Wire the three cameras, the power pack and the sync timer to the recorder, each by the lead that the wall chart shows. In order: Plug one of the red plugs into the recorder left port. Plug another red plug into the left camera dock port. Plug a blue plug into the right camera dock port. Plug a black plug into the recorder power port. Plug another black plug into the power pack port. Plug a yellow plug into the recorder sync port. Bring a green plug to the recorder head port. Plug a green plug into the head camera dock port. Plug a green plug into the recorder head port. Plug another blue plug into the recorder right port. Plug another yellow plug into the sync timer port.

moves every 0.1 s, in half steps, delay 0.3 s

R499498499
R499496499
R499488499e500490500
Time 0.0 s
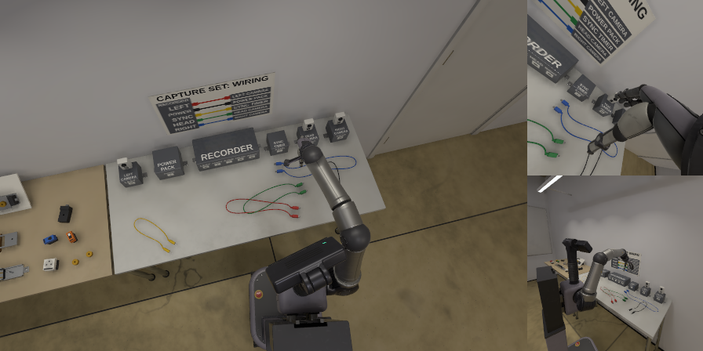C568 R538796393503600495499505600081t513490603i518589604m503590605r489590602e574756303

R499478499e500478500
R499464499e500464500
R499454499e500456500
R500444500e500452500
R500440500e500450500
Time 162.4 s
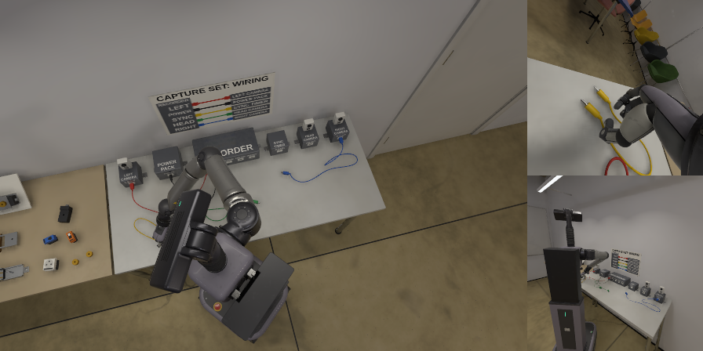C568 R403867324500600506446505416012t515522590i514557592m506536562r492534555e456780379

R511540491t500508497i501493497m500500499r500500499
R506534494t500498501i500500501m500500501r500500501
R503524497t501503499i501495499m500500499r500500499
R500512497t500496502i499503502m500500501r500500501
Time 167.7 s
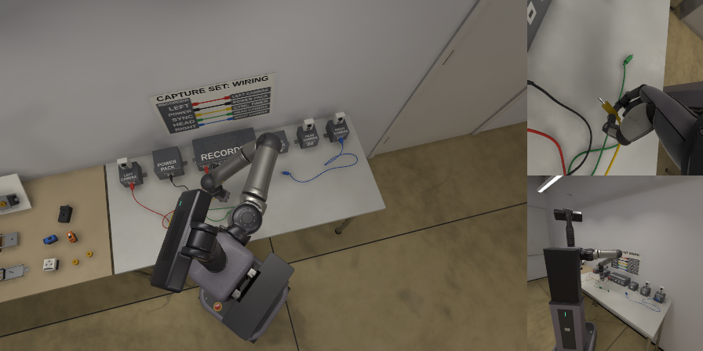C568 R459856377447584512581554479000t515530590i515548591m506537553r491536547e520769382

R544526556502468516500
R526518536502484510500
R510508518
hold
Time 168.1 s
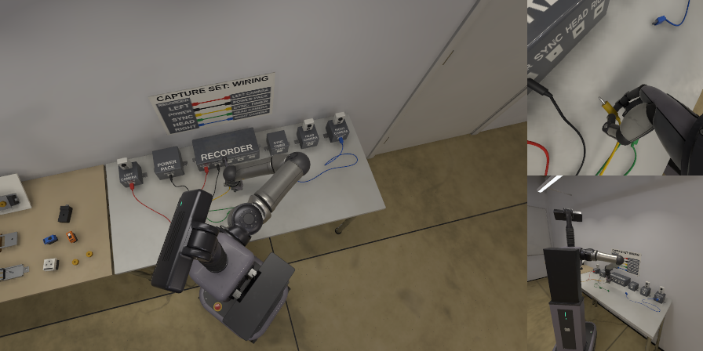C568 R469861388435575493575566508000t516530590i515548591m506537553r491536547e538776368

hold
hold
hold
hold
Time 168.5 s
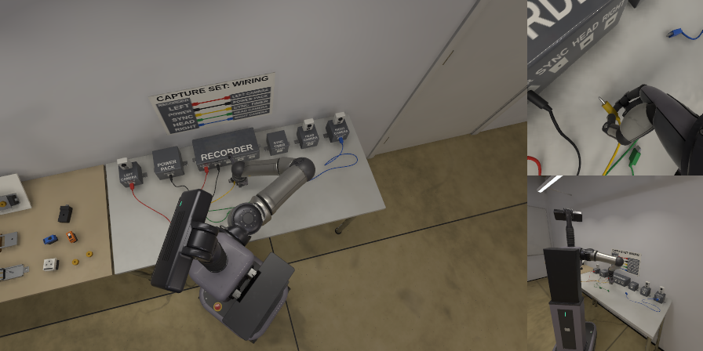C568 R471863392433573490572568511000t516530590i515548591m506537553r491536547e539777367

R496500499
hold
hold
hold
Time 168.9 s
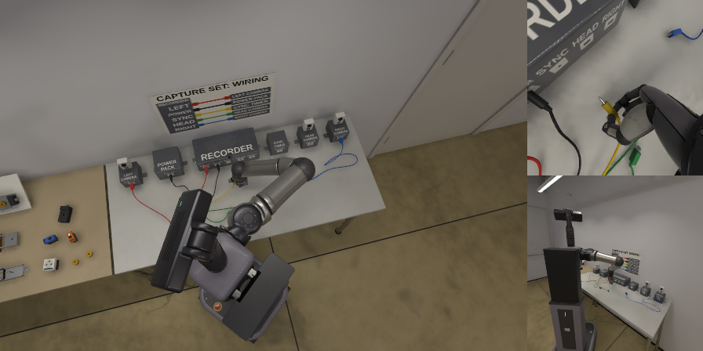C568 R471863392433573490572568511000t516530590i515548591m506537553r491536547e539777367

hold
hold
hold
hold
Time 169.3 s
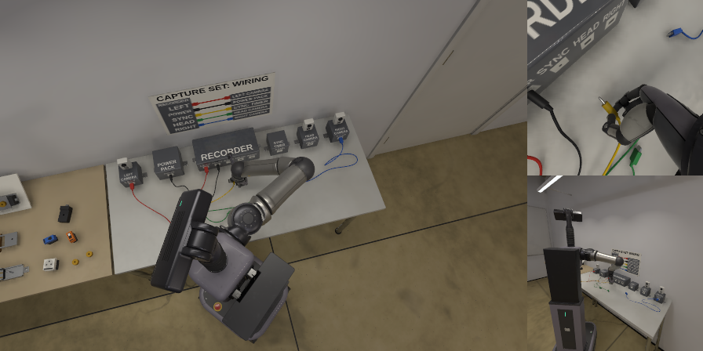C568 R471863392433573490573568511000t516530590i515548591m506537553r491536547e539776367

hold
hold
R493502516500496500500
R489508534501492501500
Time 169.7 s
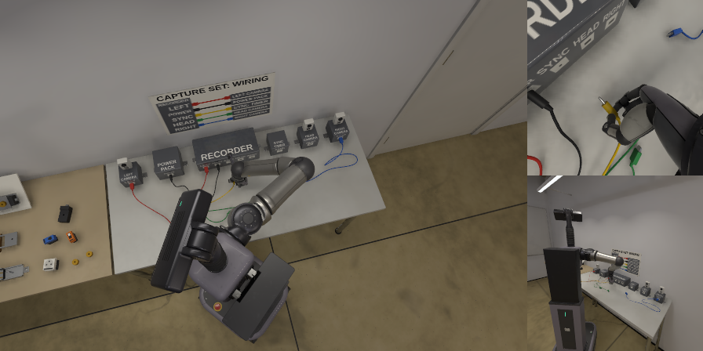C568 R471863392433573490573568511000t516530590i515548591m506537553r491536547e539776367

R486510555504490501500
R484512565506488500500
R484508563504490498500
R487506554503492500500
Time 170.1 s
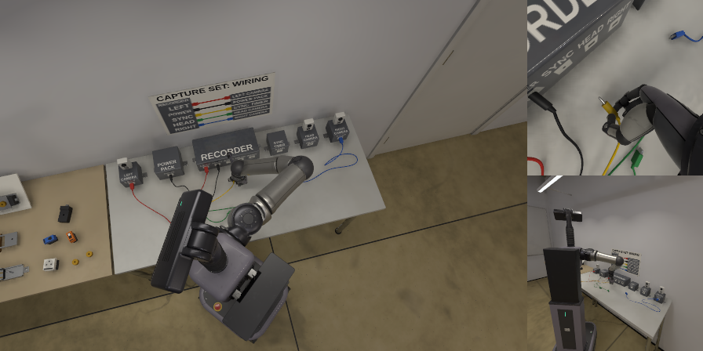C568 R470864395433573488572568514000t516530590i515548591m506537553r491536547e535775371

R491502538
R495500523
R496500510
hold
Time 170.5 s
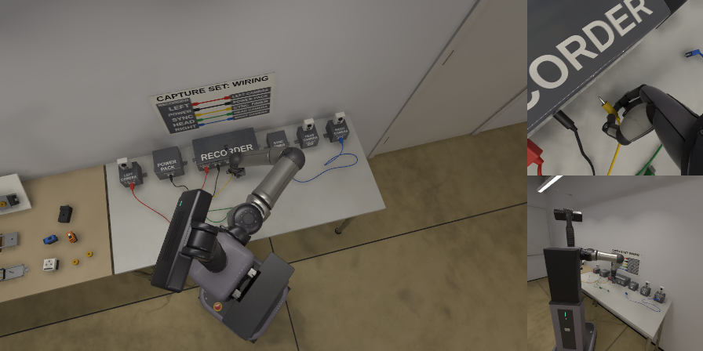C568 R467865406433573486571568519000t516530590i515548591m506537553r491536547e528772377

hold
hold
hold
hold
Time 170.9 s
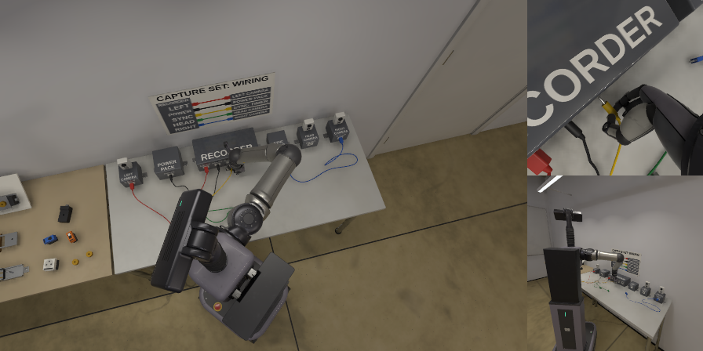C568 R466866408433573486571568519000t516530590i515548591m506537553r491536547e527772378

R501498499
hold
hold
hold
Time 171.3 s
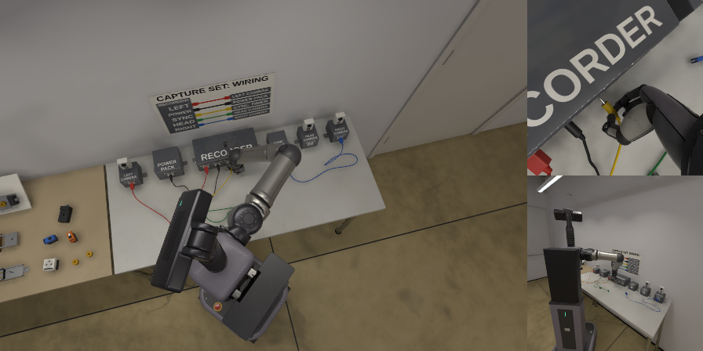C568 R467866408433573486571568519000t516530590i515548591m506537553r491536547e527772378

R497500497
R496502499
R494502500
R494502503
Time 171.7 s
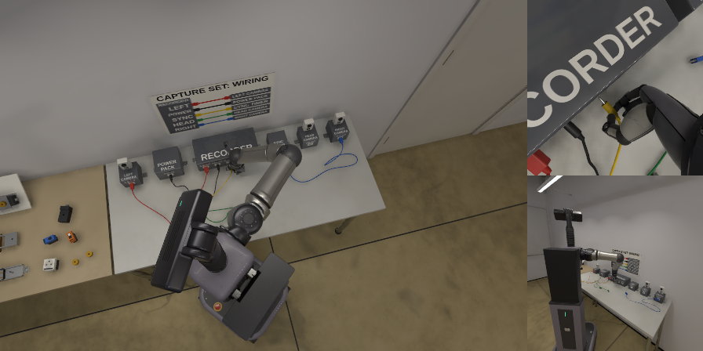C568 R467866408433573486571568520000t516530590i515548591m506537553r491536547e527772377

R496500504
R499500507
R499500510
R497500511
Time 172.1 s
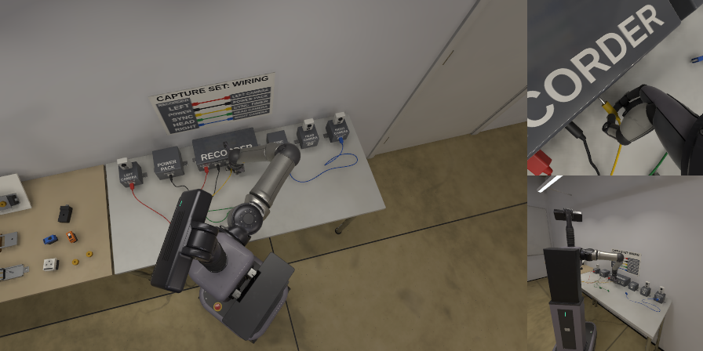C568 R466866408433573486571568520000t516530590i515548591m506537553r491536547e525771379

R496498510
R495498509
R495498509
Rt502516492
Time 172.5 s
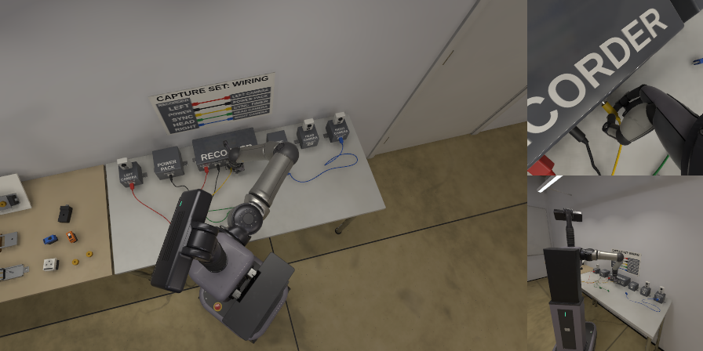C568 R466866410433573486571568519000t516530590i515548591m506537553r491536547e524770380

hold
hold
hold
R493496507
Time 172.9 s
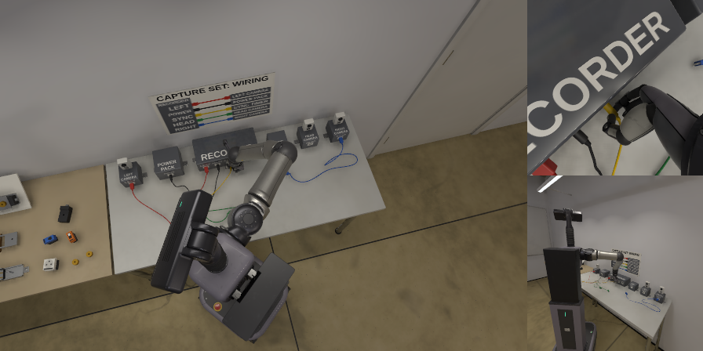C568 R466866411433573486571568519000t515530590i515548591m506537553r491536547e523770380

R492496514
R489496520
R488496524
R486496523
R486496517
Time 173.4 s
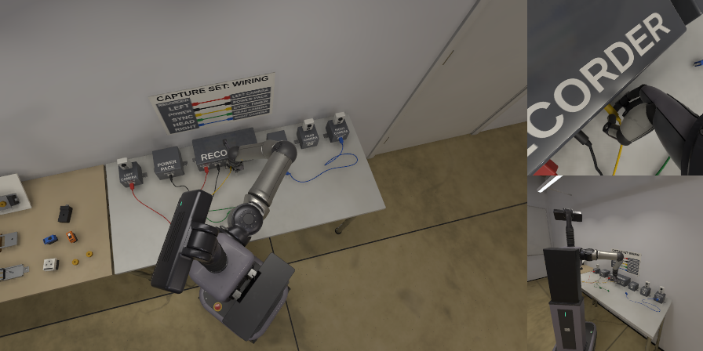C568 R465866411434573486571568519000t514530590i515548591m506537553r491536547e522770381

Rt505516490i504484489
hold
hold
hold
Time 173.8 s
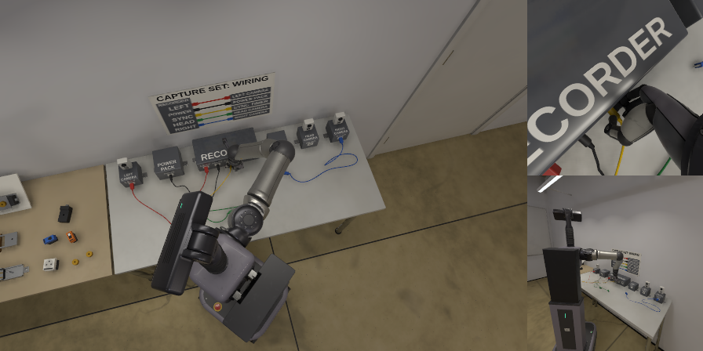C568 R465866413434574486571568519000t512530590i515548591m506537553r491536547e520769381

hold
hold
hold
R490496507
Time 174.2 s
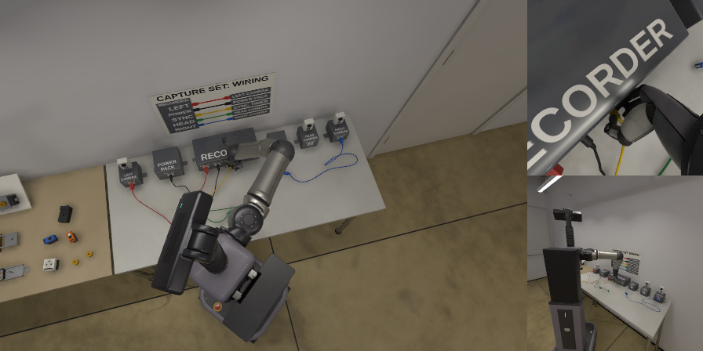C568 R465866413434573486571568519000t513531589i515549591m506537553r491536547e520769381

R489496506
hold
R487496510
R490496510
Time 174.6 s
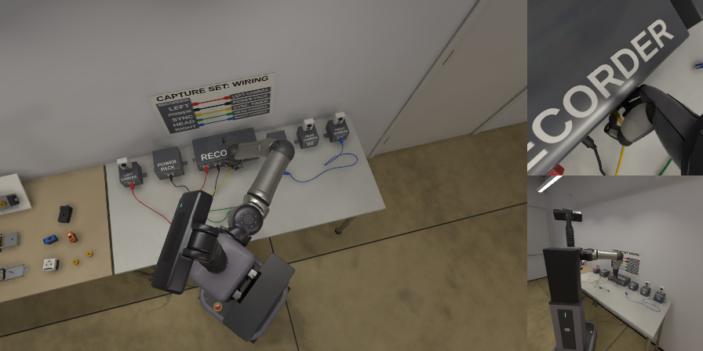C568 R465866413434573486571568519000t513531589i515549591m506537553r491536547e520769381

hold
hold
R499500501
R503502494
R505502489
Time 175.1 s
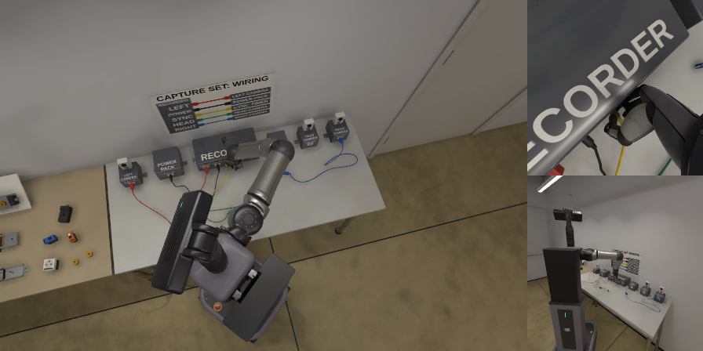C568 R465866413434573486571568519000t513531589i515549591m506537553r491536547e520769382

R505502486
hold
R503500489
R503500489
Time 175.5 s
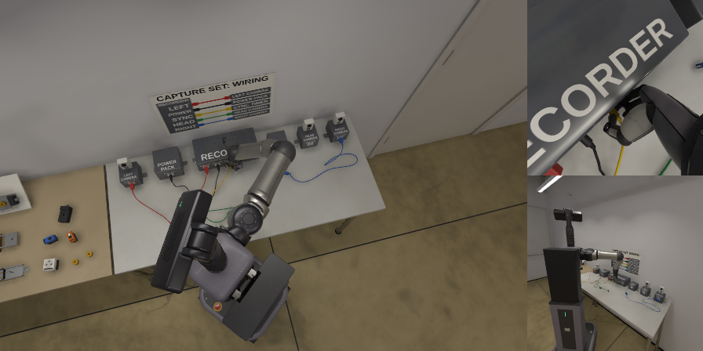C568 R465866413433573487570568520000t515531589i515548591m506537553r491536547e522770380

Rt501516491
hold
Rt500512494i503487492
Rt500504498i501495498
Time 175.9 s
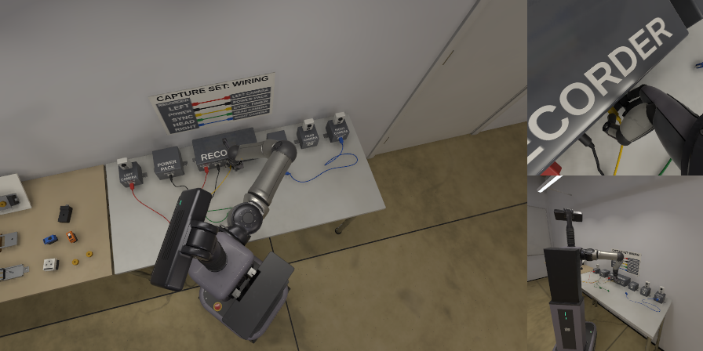C568 R465866413433573486570568520000t515531589i515548591m506537553r491536547e523770380

Rt500499500i500501500
Rt500498500i500502500
Rt500497500i500503499
Rt499496501i499504500
Rt499494501i499506500m500499504r500499503
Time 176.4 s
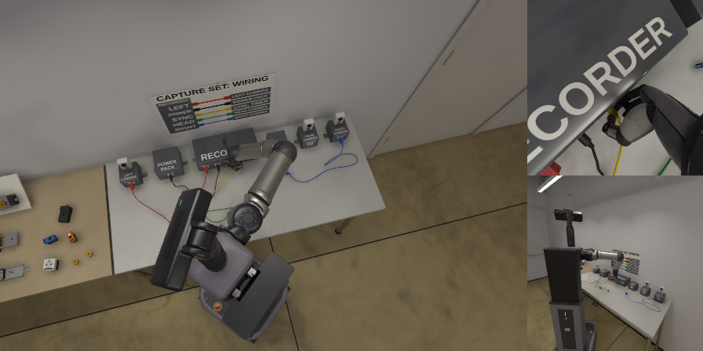C568 R465866412433573486571568520002t516529589i515550591m506537553r491536547e523770380

Rm500500505r500499504
Rt499498500m500500505r500499504
Rm500500505r500499504
R500498500m500500504r500499504
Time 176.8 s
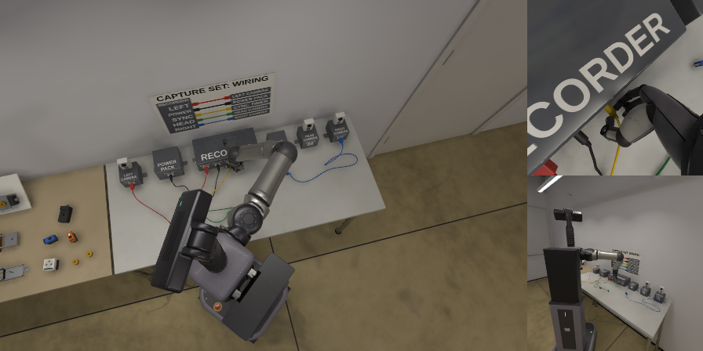C568 R466866411433573486571568519010t515523590i515555591m506537555r491536549e523770380

R506490503r500499503
R511478505
R520464502
R525456494500500497500m500500501r500500501
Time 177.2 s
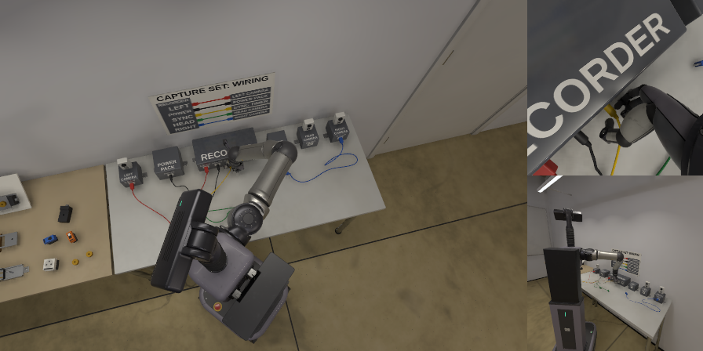C568 R466866411433573486571568520012t514522590i514557591m506537561r492534554e524770380

R528448468501500493500
R526440441504500487500e565526438
R522438425504500484500
R521442420505502483500
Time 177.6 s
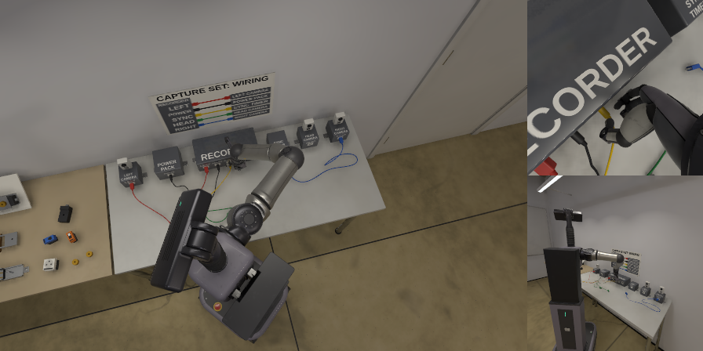C568 R469860412434574486571567519012t514522590i514557591m506537562r492534555e534775372

R517452433503502486500
R514466447503502489500
R508480469
hold
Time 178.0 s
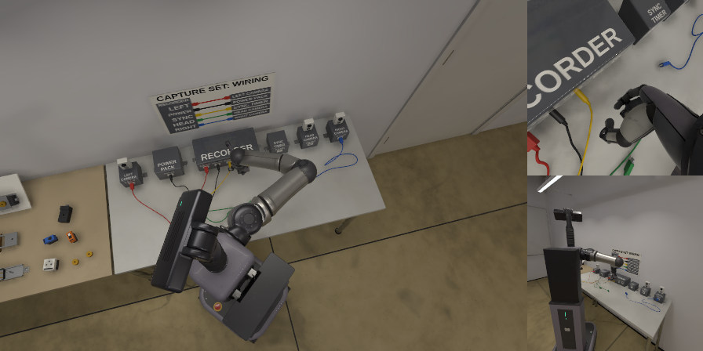C568 R474850399441580489577560521012t514522590i514557591m506537562r492534556e543778362

hold
hold
hold
hold
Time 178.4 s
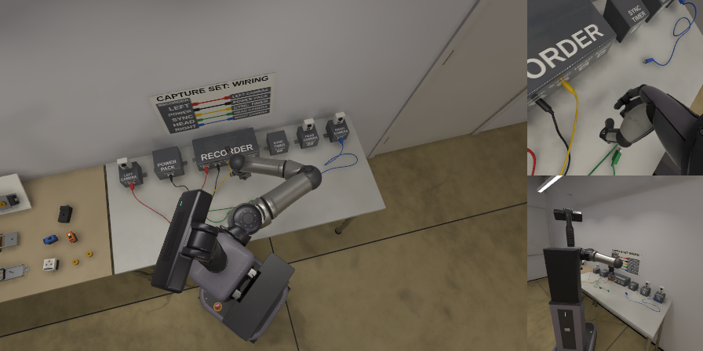C568 R475847394444582490579557521012t514522590i514557591m506537562r492534556e545778360

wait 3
Rt500499501i500501502
Rt501495507i500508509m499500510
Rt500483514i500520514m498512530
Rt500475512i504527510m499531539
Rt499475506i505519504m500548530
Rt498483500i505508500m501536513
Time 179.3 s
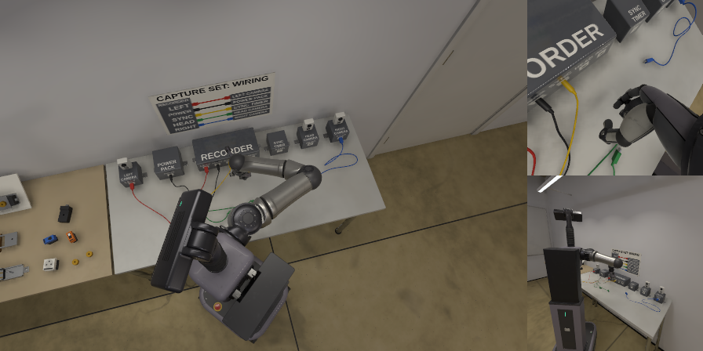C568 R475847394443582489579557521024t515516598i514567602m505537576r492534556e545778360

Ri503504499m501523501
Rm501511499
hold
R494500489501506496500t500508501i500491501m500490500
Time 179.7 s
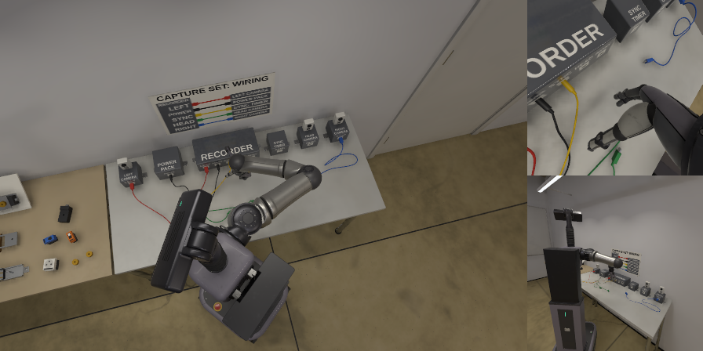C568 R475847394443582489579557521081t513491604i519587605m505584606r492534556e545778360

R491504472507520490500t500511501i500488501
R485506452509536481500t500514501i500490500m500489500
R480508437511552474500t500512500m500488500
R477506431509562470500t500512500i500494499m500488500
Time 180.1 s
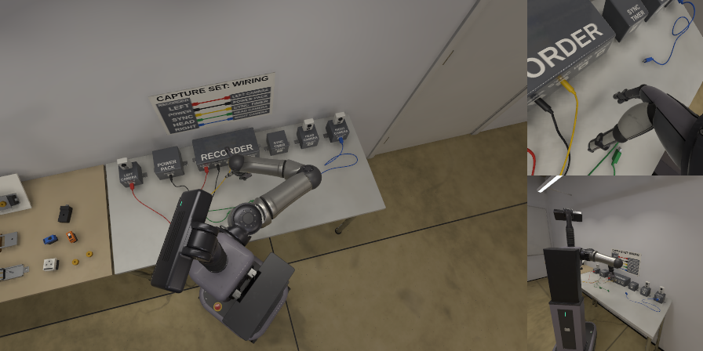C568 R475847392445583493581555518071t513497605i520580607m505580605r492534556e544778361

R477504437509566467500t500512500i500490500m500488500
R479504441508568466500t500511500i500489500m500488500
R479506444505568466500t500510500i500489500m500495500
R479510444502568466500t500503500i500494500m500494500
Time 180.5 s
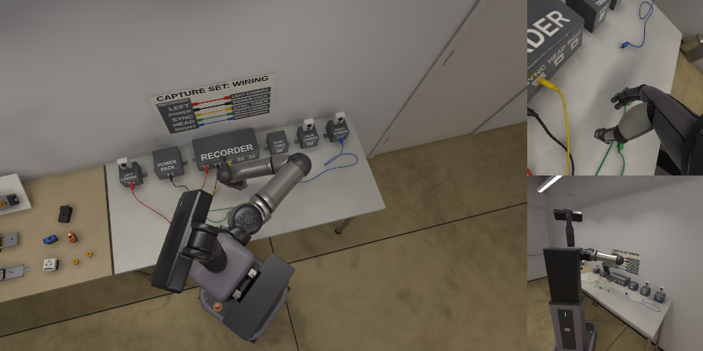C568 R472849382460591514591541492044t513512605i520570606m505566606r492534556e530773375

R479512444498570468500t500503500i500494500
R477516443494570469500t500503499i500497499m500497499
R479520444492572473500t501513497i499493498m500494498r500500498
R479526444492570476500t500503499i500497499m500498499r500500499
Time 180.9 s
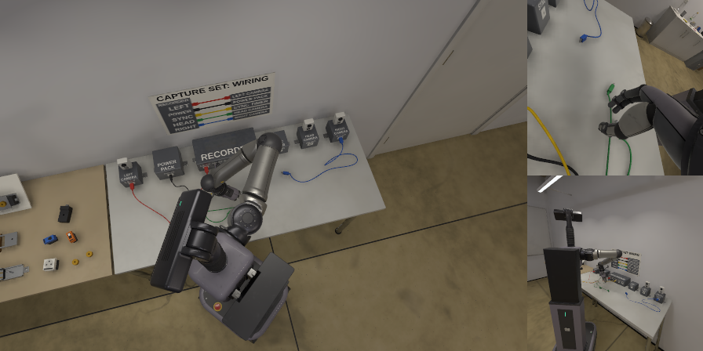C568 R470850372489595528587523456027t513519605i520560606m505558606r492534556e504765387

R480534445494570480500t500507498i500495499m500496499r500500498
R482540449497558486500t499495501i501502501m500503501r500500501
R486546459500542492500
R494540472501524496500i500503501
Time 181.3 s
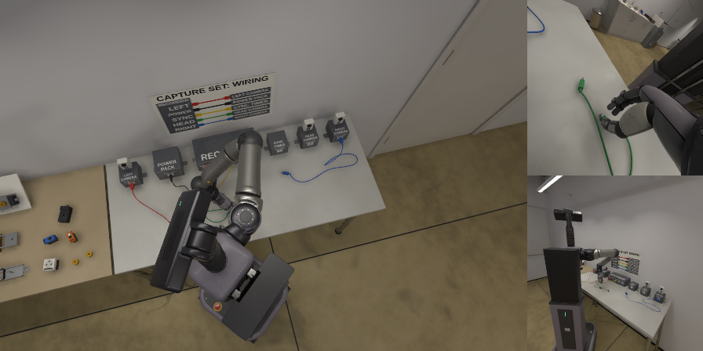C568 R468855363516596523562509422014t513527603i520554604m505554604r492534554e490768389

R497524486501512499500
R498508493
hold
hold
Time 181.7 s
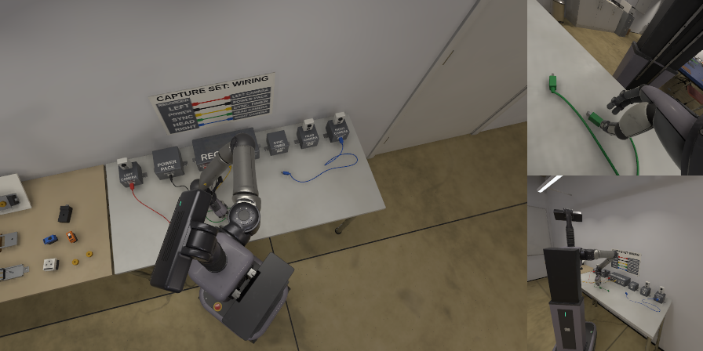C568 R467862357524595520546506412021t512523604i520556605m505557605r492534555e485773388

hold
hold
hold
R501498499
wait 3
R506512503500502500500
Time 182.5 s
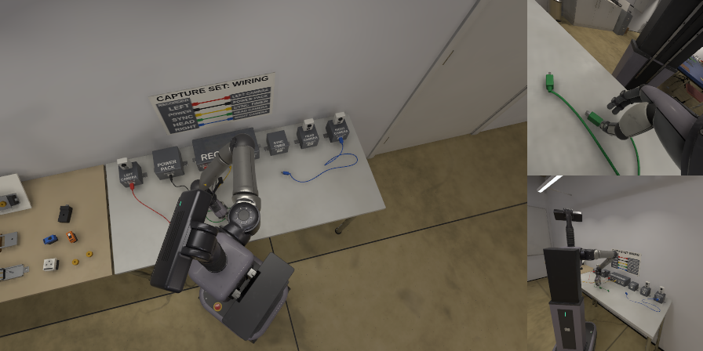C568 R467862357524595520546507411022t512522604i520556605m505557605r492534555e486773388

R512526508497504500500e510518498
R512536508
R509536505
R503530500
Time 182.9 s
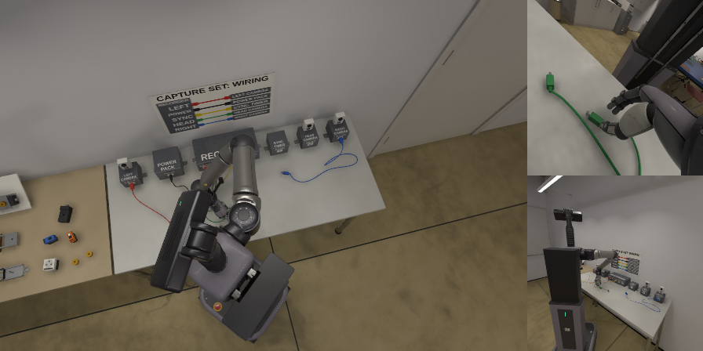C568 R468864357524595519545506411022t512522604i520556605m505557605r492534555e486774388

R500522500
hold
R499504499
R500500497
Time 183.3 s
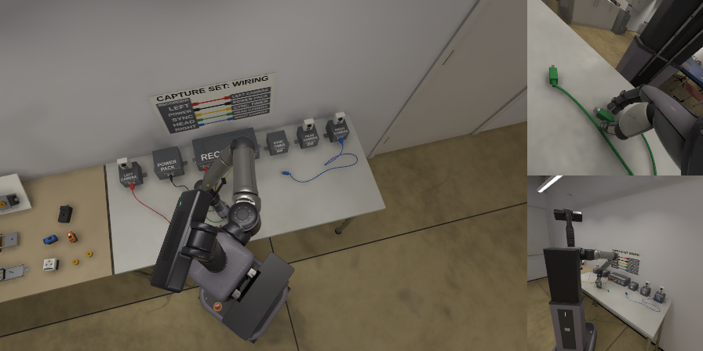C568 R469869358524595518544505410022t512522604i520556605m505557605r492534555e485777388

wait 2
Rt500504500i500495500m500495500
hold
Rt500504500i500495500m500495500
Rt500503500i500496500m500495500
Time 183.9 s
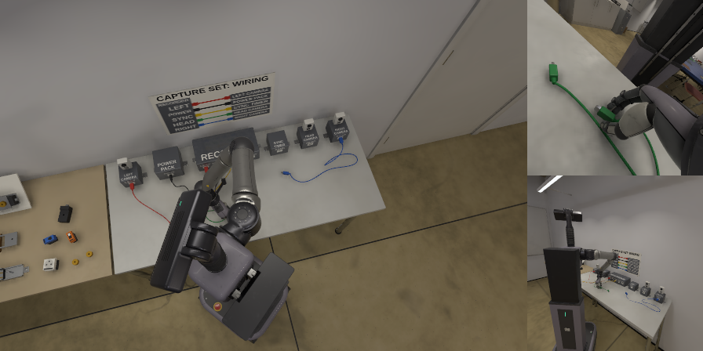C568 R469870358524595518544506411021t512522604i520556605m505557605r492534555e485778388

Rt500503500i500497500
Rt500503500m500498500
Rt501505499i499497499m500498499
Rt502516494i498492497m500493496r500500498
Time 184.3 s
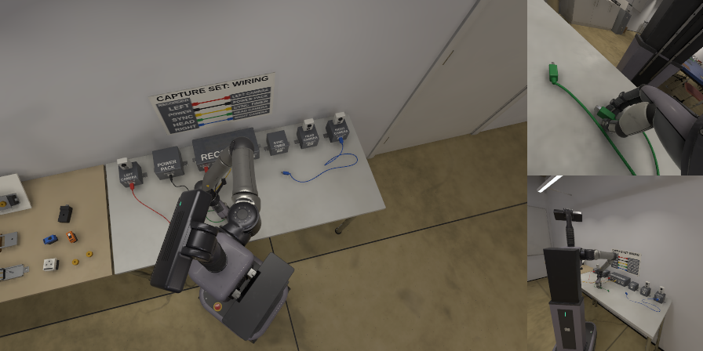C568 R469870358524595518544506411011t512527604i520550606m505550605r492534555e485777388

R500496500t503523490i498488495m499489494
R501488499t502517493i499490496m499492496r500500497
R500466500t501511496i499493497m500494497
R501436501r500500498
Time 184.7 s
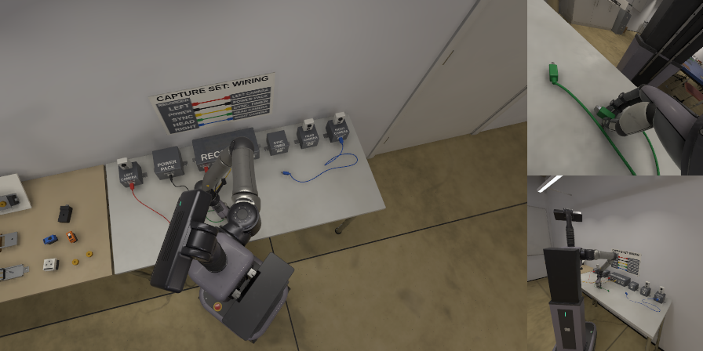C568 R469870358524595518544506411007t513529604i519549605m505549605r492534554e485777388

R500420503t501511496i499494498m500495498r500500498
R500422500t501512496r500500498
R499444499t501515494i499492497m499493497r500500498
R499470499t502516494i498491497m499492496r500501498
